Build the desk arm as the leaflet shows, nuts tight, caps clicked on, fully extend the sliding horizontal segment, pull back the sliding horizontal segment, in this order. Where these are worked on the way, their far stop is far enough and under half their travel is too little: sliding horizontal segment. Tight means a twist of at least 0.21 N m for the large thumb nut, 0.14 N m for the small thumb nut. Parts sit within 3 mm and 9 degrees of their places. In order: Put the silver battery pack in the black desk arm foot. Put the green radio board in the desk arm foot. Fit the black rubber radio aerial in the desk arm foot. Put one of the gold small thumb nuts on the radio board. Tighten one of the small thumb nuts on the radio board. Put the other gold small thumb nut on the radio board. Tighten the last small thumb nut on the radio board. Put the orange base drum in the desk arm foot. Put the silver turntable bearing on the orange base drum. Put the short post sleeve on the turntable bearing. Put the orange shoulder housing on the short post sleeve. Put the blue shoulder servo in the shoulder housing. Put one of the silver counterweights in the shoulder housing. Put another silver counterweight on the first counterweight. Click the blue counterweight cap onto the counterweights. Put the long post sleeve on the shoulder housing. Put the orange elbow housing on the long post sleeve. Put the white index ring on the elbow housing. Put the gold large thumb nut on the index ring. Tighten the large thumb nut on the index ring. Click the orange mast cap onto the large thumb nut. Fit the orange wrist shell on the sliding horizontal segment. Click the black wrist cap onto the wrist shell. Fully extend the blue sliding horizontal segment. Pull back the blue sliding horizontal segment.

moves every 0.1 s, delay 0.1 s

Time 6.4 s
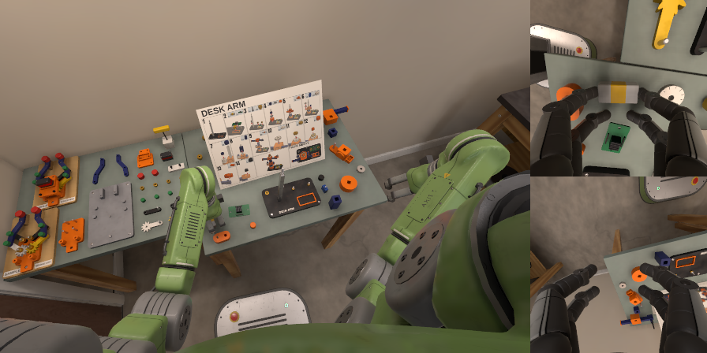C560 R597663331498598519400498496060t518462646i518538646m482538646r482462646e552631265 L456709330500600501461499592051t518533647i518466647m482482644r482520644e449643252

Lt500494499i500509499m500494502r500506502
Lt500485497i500522495m500507498r500493498
Lt500473491i500538486m500525489r500475489
Lt500463485i500552475m500538479r500462479
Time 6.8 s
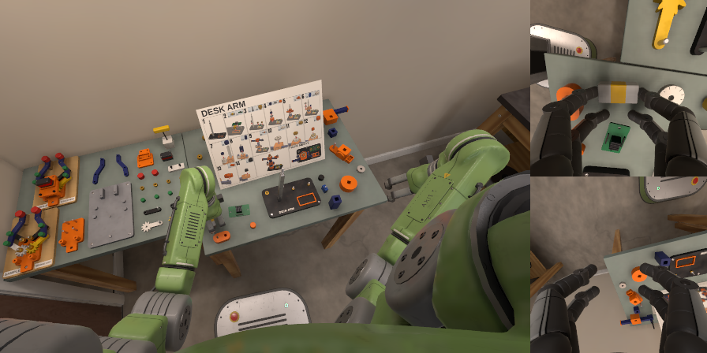C560 R597663331498598519400498496060t518462646i518538646m482538646r482462646e552631265 L456709330500600501461499592050t518532647i518466647m482488642r482513642e449643252

Lm500527484r500472485
Lt500462484i500553473m500520488r500480489
Li500553474m500520489
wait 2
L501488499
L504476500
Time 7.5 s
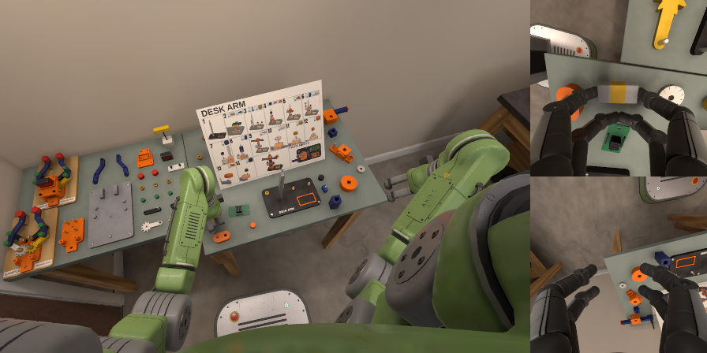C560 R597663331498598519400498496060t518462646i518538646m482538646r482462646e552631265 L456709330500600501461499592049t518531646i518466647m482496639r482506639e449643252

L510462502
L515454505
L521448508
L525447509e508489522
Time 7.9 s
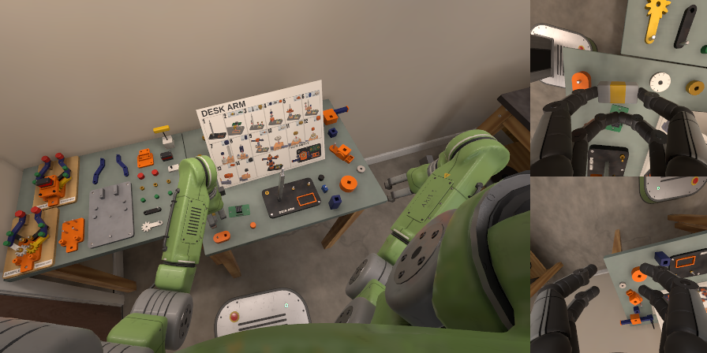C560 R597663331498598519400498496060t518462646i518538646m482538646r482462646e552631265 L461693332499600502461498592049t518531646i518466647m482496639r482506639e451640255

L527446510
L528446511
L528445511
L528446510
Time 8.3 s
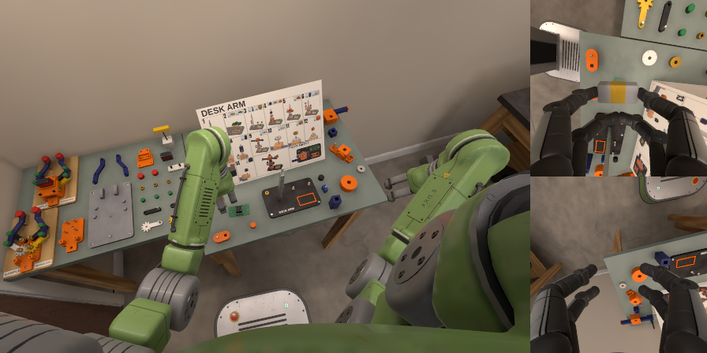C560 R597663331498598519400498496060t518462646i518538646m482538646r482462646e552631265 L472671336499600502461498592049t518531646i518466647m482496639r482506639e455632265

L527449509
L524453508
L518461506
L513470504
